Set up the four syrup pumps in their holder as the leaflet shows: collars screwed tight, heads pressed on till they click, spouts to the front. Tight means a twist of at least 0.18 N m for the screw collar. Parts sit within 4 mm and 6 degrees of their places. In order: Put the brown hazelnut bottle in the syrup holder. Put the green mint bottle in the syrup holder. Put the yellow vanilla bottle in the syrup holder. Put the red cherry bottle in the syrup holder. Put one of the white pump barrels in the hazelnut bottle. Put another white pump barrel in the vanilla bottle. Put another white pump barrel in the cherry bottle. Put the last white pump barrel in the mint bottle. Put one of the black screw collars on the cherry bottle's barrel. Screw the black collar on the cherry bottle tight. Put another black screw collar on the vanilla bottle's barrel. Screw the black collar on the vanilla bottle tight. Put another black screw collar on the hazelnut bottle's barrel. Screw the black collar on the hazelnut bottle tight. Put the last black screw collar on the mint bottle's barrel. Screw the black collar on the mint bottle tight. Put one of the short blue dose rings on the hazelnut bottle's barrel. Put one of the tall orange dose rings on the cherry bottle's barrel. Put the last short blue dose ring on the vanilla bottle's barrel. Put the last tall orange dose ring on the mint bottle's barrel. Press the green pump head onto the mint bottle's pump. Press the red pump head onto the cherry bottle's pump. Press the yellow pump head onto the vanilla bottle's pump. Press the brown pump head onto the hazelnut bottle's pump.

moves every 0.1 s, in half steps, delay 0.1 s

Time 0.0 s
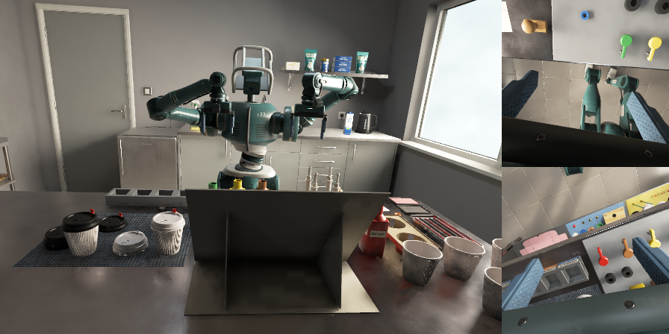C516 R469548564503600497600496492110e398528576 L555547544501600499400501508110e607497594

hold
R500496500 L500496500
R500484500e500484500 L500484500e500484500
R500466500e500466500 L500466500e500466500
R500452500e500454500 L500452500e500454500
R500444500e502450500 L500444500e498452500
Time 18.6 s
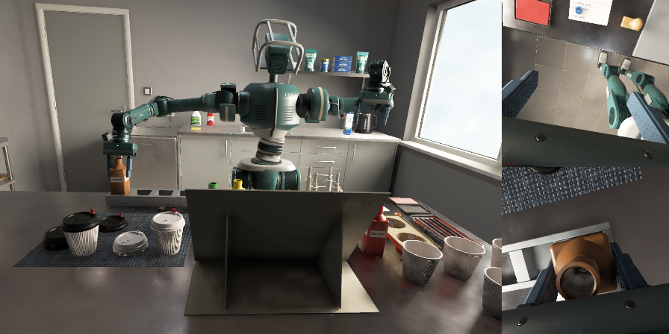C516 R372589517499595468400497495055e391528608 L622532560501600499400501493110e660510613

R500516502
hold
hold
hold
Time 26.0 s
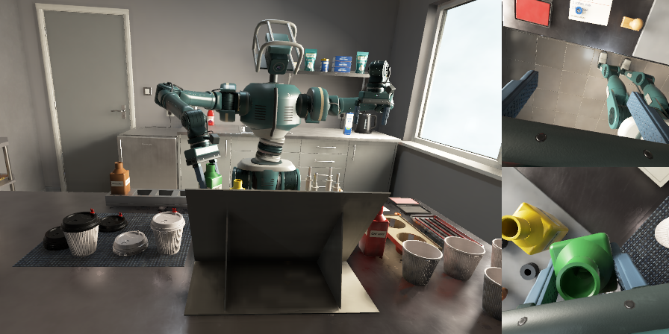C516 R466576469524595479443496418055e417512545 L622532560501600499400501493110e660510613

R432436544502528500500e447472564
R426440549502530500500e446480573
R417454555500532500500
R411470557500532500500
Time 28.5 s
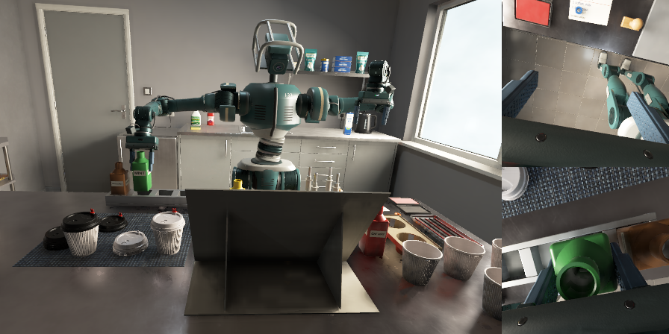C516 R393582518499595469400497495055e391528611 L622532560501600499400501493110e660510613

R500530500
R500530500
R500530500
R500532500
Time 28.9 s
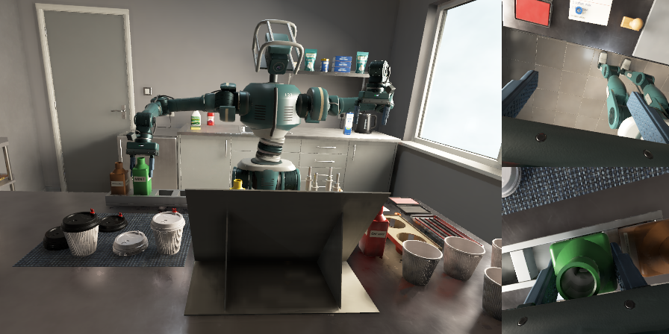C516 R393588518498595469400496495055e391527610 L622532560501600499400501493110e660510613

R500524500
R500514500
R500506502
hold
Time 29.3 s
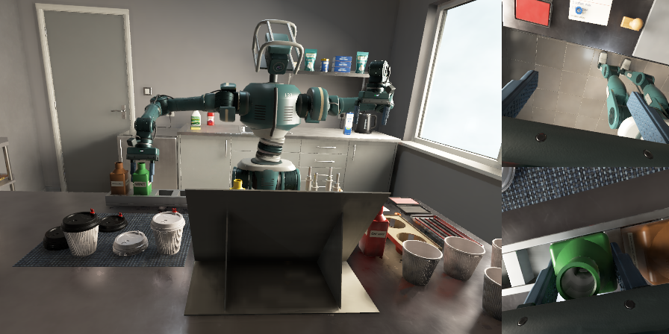C516 R394592518498595469400496495055e391527609 L622532560501600499400501493110e660510613

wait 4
R498502500
hold
hold
R498502500500500500500
hold
R500502500500500500515
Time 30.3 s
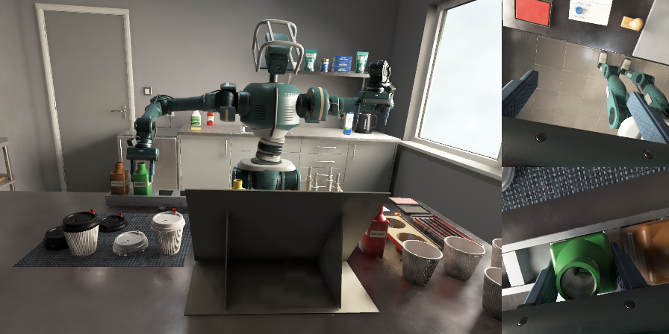C516 R393592518498595469400496494055e391527610 L622532560501600499400501493110e660510613

R500502500500500500511
hold
hold
R500498500
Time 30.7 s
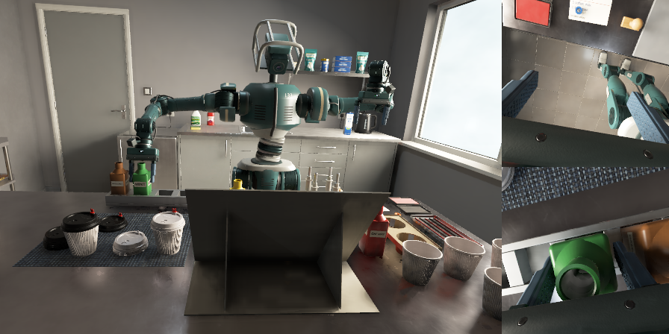C516 R393593519498595468400496494066e391527610 L622532560501600499400501493110e660510613

R501488504
R499474510e504512512
R498454516e505518521
R501436522
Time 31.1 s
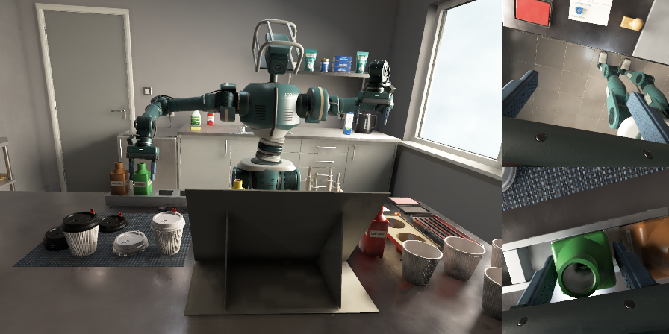C516 R393590520498595469400496494066e392528611 L622532560501600499400501493110e660510613

R502420526
R504410526502500500516
R516416516
R535432501e498502484
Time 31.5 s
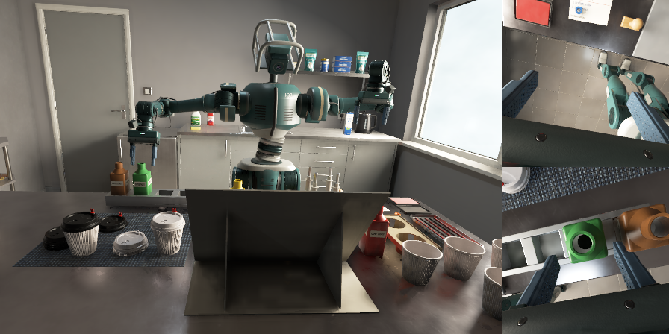C516 R393577524498595468400496494066e393530617 L622532560501600499400501493110e660510613

R562454481500500500500
R580474466
R595490460
R603498457
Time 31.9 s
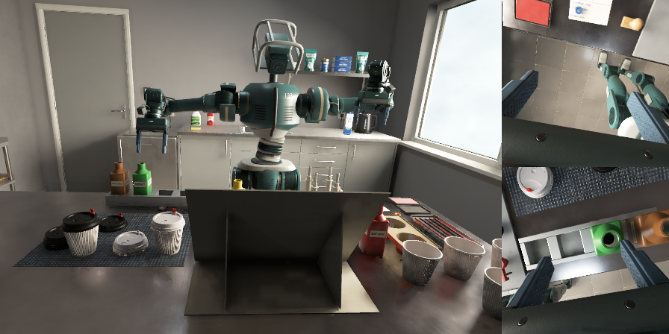C516 R405564522498595469400496495082e392528611 L622532560501600499400501493110e660510613

R605502456
R605502456
R605500454
R605500454
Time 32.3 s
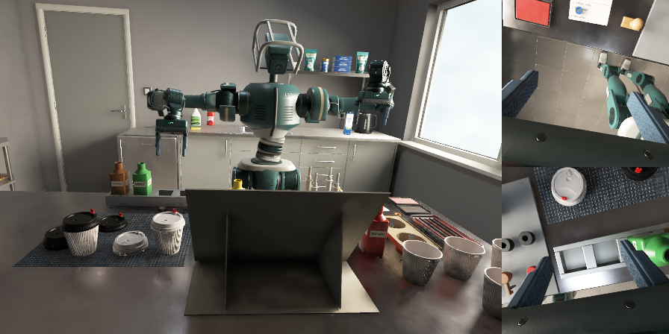C516 R423564514498595469400496495082e391519594 L622532560501600499400501493110e660510613

R605498454e530454399
R605500456e540450399
R605502456
R605506456498500500500
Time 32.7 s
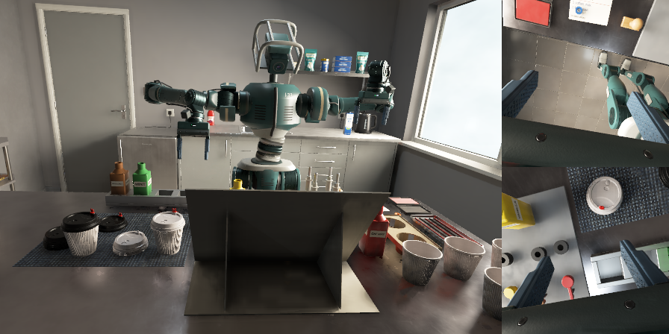C516 R448564504498595469400496495082e397510573 L622532560501600499400501493110e660510613

R605510456
R605516458
R597518461
R588514463e571490433
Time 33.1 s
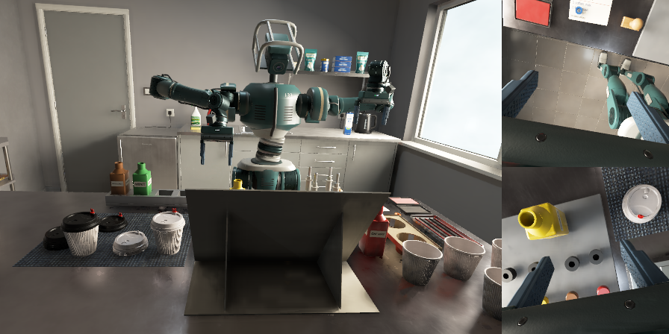C516 R470566495497595468400496495082e411504553 L622532560501600499400501493110e660510613

R568512470e560492451
R549510479
R525506490
hold
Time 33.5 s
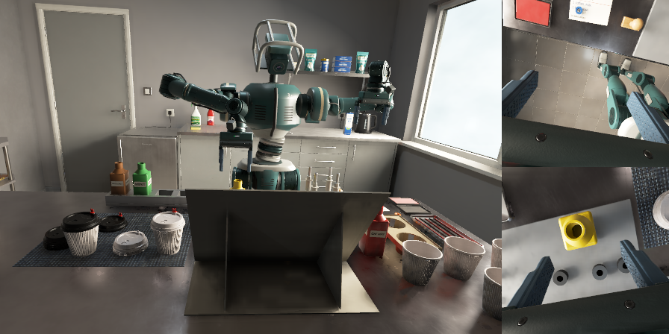C516 R485569488497595469400496495082e424503541 L622532560501600499400501493110e660510613

R500498500
hold
hold
hold
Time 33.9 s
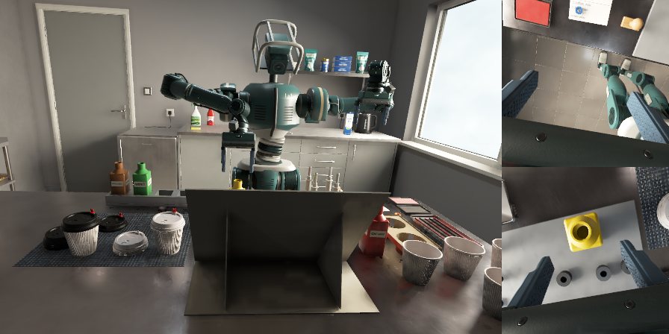C516 R486569488498595468400496495082e425503541 L622532560501600499400501493110e660510613

R499512496
R501526492
R502544486
R503556479
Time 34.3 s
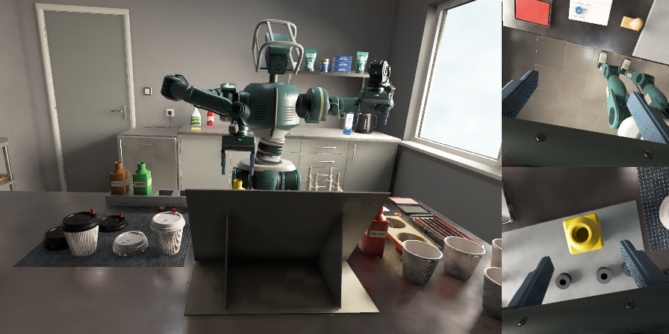C516 R486571487498595468400496495082e425504540 L622532560501600499400501493110e660510613

R503564477
R502566475500498498500
R501562478
R499552480e516524488
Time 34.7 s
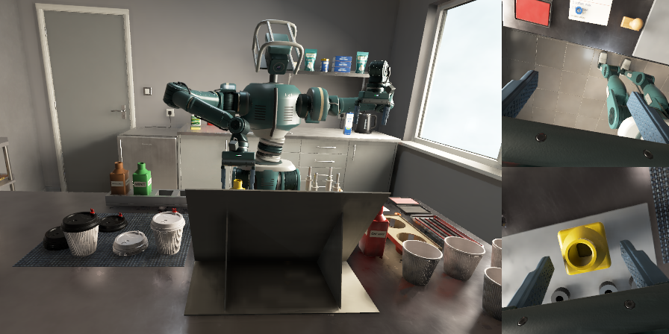C516 R487584483498595468400496494082e428511537 L622532560501600499400501493110e660510613

R502536486e517510489
R503522492e509504495
Re504506497
hold
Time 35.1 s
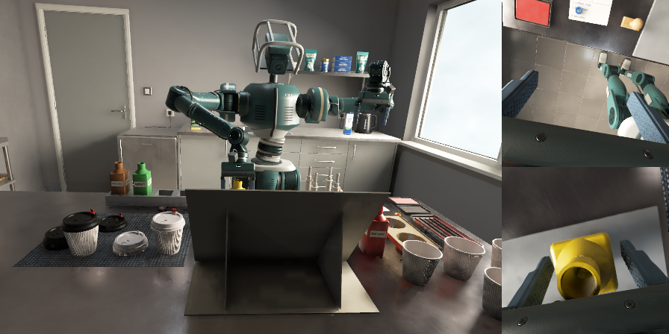C516 R487592479499595468400497494082e431514535 L622532560501600499400501493110e660510613

hold
R498500500500500500460
R500500500500500500460
R500500500500500500460
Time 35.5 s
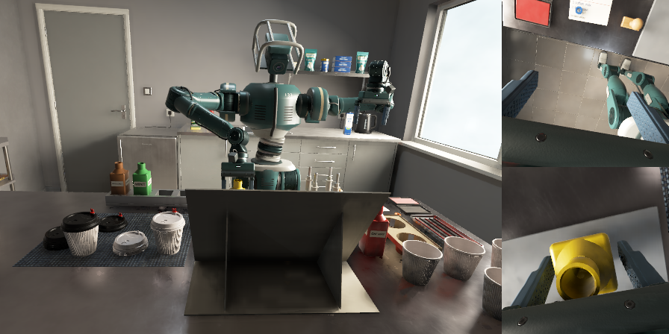C516 R487592479499595468400497494077e431514535 L622532560501600499400501493110e660510613

R500500500500500500460
R500500500500500500460
R500500500500500500490
R500500500500500500490
R500492500500500500490
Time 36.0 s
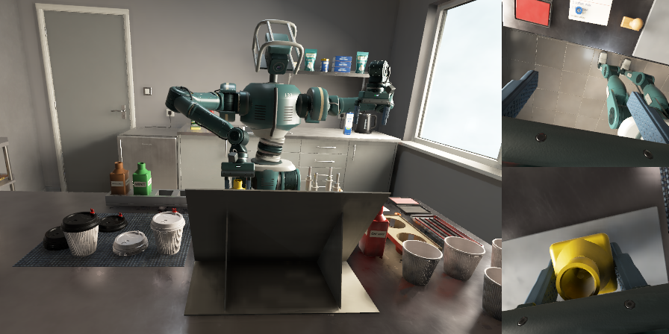C516 R487592479499595468400497494056e431514535 L622532560501600499400501493110e660510613

R500480500
R500462500
R500448500
R500448500
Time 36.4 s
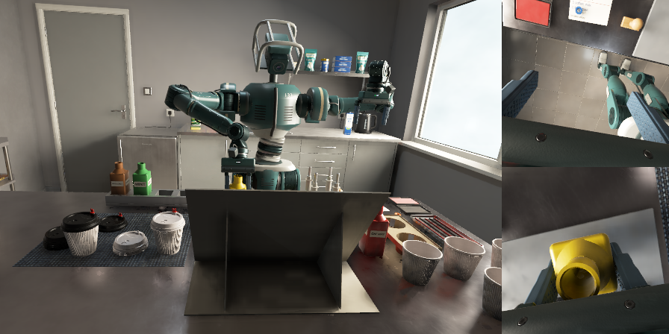C516 R487588479499595468400497494056e430513536 L622532560501600499400501493110e660510613

R500458500
R500478500
hold
hold
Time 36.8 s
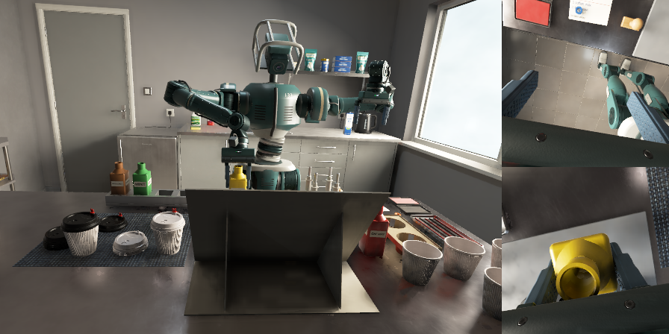C516 R487580479499595468400497494056e429509537 L622532560501600499400501493110e660510613

R500500500
R496500503
R486500512
R469498525
R448498542
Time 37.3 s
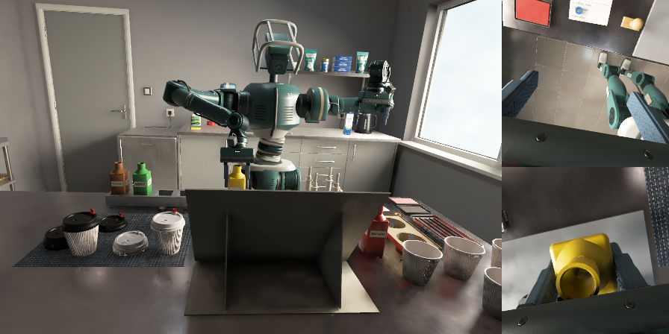C516 R485580481499595468400497494056e428509537 L622532560501600499400501493110e660510613

R429500557e435494552
R417500567
R413500571
R412500574
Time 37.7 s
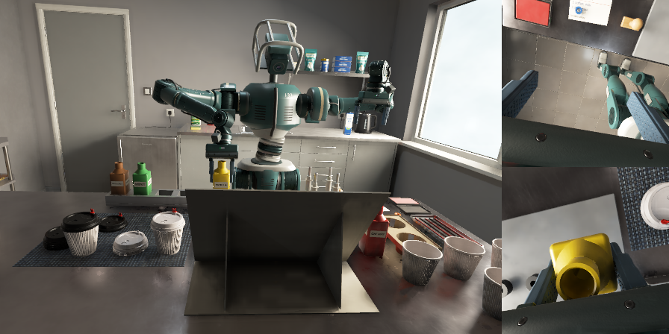C516 R472580491499595468400497494056e414508548 L622532560501600499400500493110e660510613

R412502574502502502500
R411500572
R413500571
R415500569
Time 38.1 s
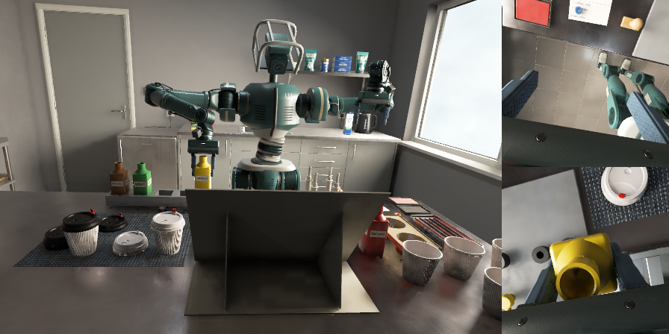C516 R452580508498595468400497495055e399513569 L622532560501600499400500493110e660510613

R422500564
R440500549
R459500534
R478500517
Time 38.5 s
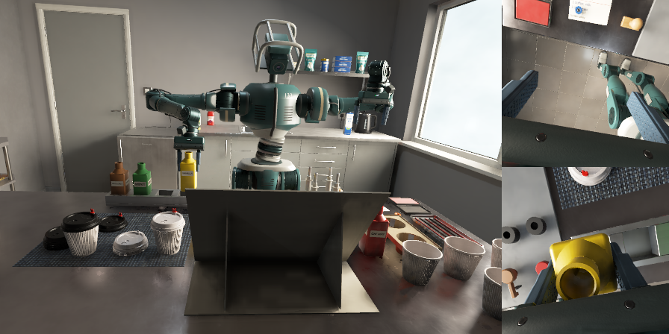C516 R438580519498595468400497495055e391520592 L622532560501600499400501493110e660510613

hold
hold
hold
hold
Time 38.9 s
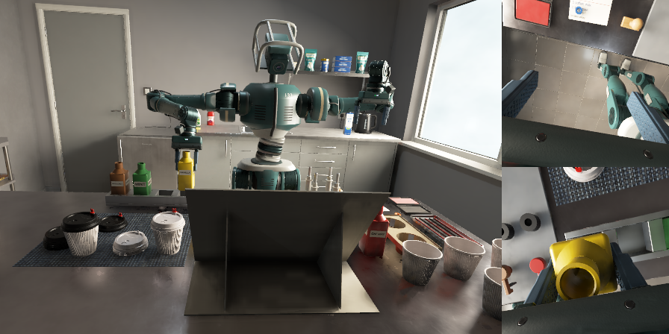C516 R436580521498595469400496495056e391521596 L622532560501600499400501493110e660510613

R500508500
R500516500
R500522500
R500524500
R500530502
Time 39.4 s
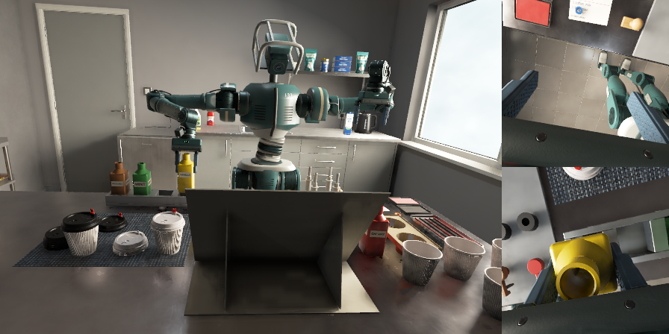C516 R435582521498595469400496495056e391521596 L622532560501600499400501493110e660510613

R500532502
R500534500
R498532500
R500524500
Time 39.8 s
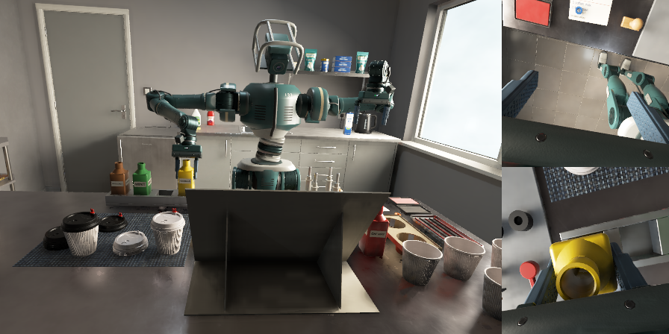C516 R435589521498595468400496495056e391521595 L622532560501600499400501493110e660510613

R500514500
hold
R500502502
hold
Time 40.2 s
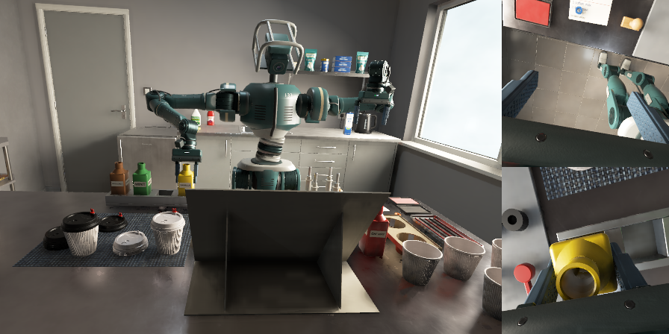C516 R435592521498595468400496495056e391521593 L622532560501600499400501493110e660510613

hold
R500502500502500500514
R500502500502500500511
hold
R500502502500500500500
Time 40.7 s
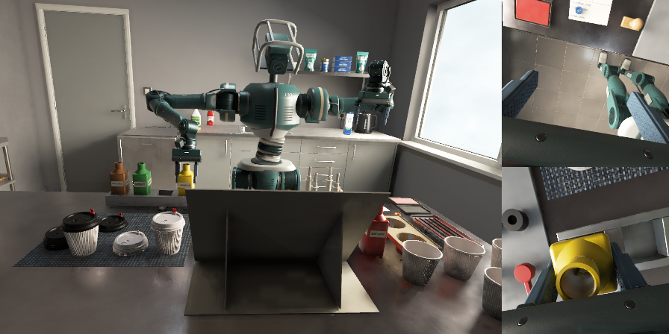C516 R435592521498595468400497495056e391521593 L622532560501600499400501493110e660510613

hold
hold
R500494500
R499484504
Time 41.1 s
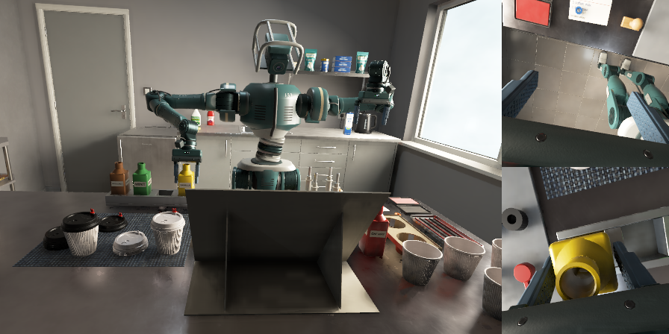C516 R435593521498595468400497495067e391521594 L622532560501600499400501493110e660510613

R499466510
R499448518
R501430522
R501418524
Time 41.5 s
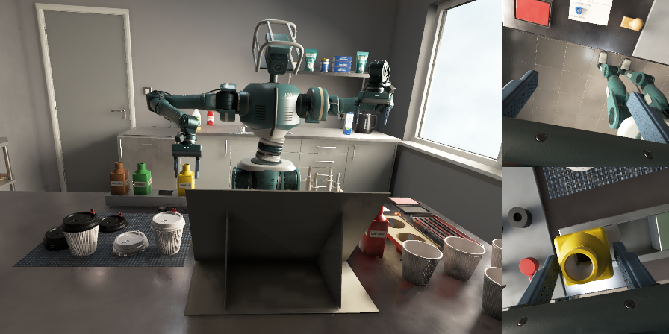C516 R435586524498595468400497495067e391522598 L622532560501600499400501493110e660510613

R512418512500500500516
R525430492498502500500
R546450467496502501500
R561472447496502499500
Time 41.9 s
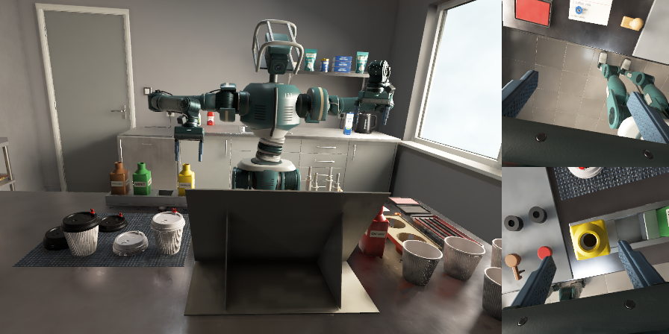C516 R437571527498595468400497495077e391521600 L622532560501600499400501493110e660510613

R566494438494502499500e521458398
R562512438
R550522452494500501500
R534530469
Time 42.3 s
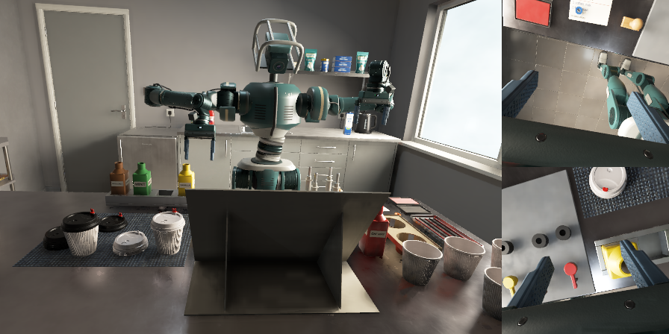C516 R450567514498593464400496497083e394514580 L622532560501600499400501493110e660510613

R518524483
R507512493498500498500
hold
hold
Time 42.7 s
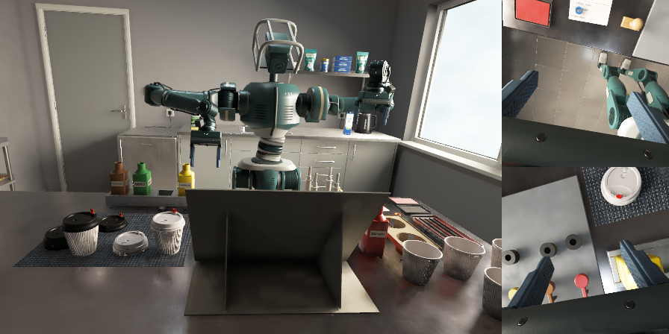C516 R455572510498593463400496497083e397513572 L622532560501600499400501493110e660511613

hold
hold
B500503500
B500508500
B500513500
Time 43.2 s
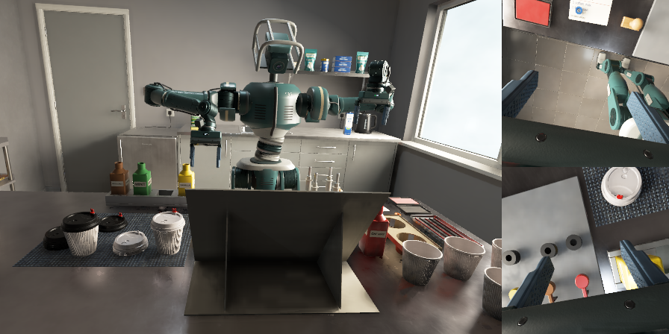C516 R455572510498593462400497497083e397513573 L622532560501600499400501493110e660511613

B500517500
B500521500
B500525500
B500528500
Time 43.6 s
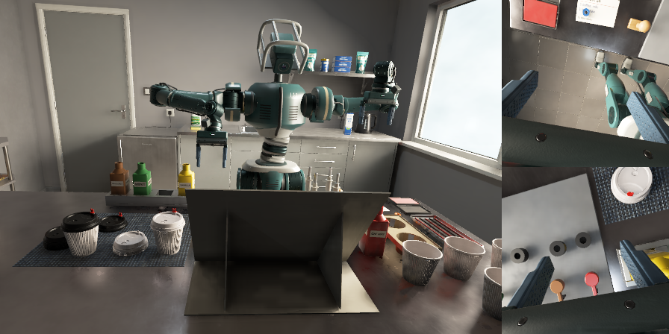C516 R462572510498593462400497497083e404513573 L629532560501600499400501493110e667511613

B500531500
B501533500
B501535500
B500537500
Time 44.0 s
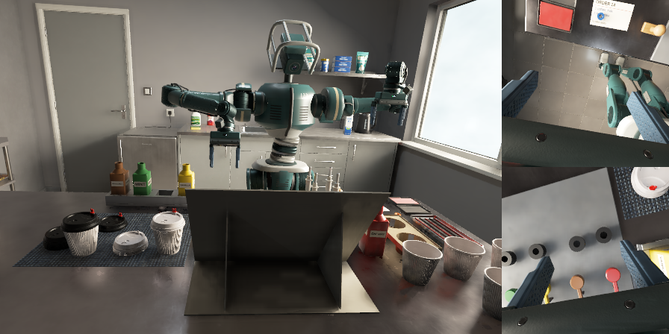C516 R475572511498593462400497497083e416513574 L642532561501600499400501493110e679511614

B500539500
B500540500
B501540499
B501539499
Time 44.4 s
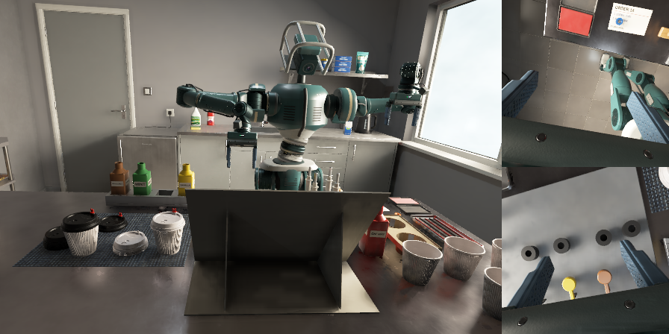C516 R491572512498593462400497497083e432513575 L658532562501600499400501493110e695511615

B500539500
B500538500
B500536500
B501534500
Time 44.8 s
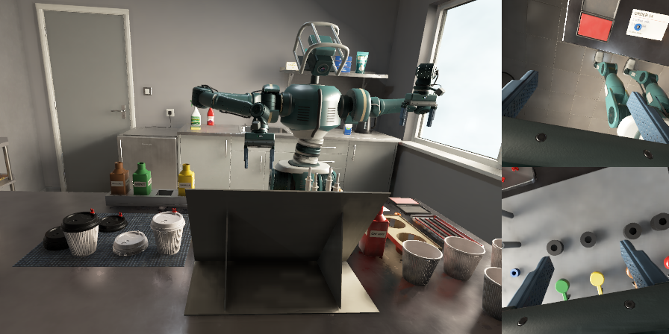C516 R507572513498593462400497497083e449513576 L674532563501600499400501494110e711511615

B500532500
B500529500
B500526500
B500522500
